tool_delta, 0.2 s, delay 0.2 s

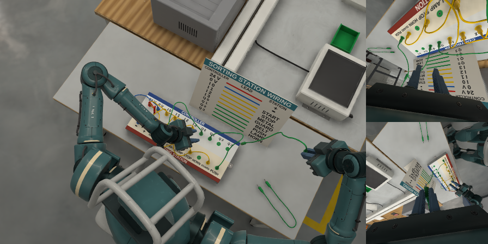R 392 999 195, -24 92 31, -79 0 -61, 10. L 57 1289 324, 59 79 16, -27 0 96, 29. Base. Camera 1511, 1 96 28, 100 -1 0

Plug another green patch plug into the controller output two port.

R489509480486491471490 L500500500 B500500500
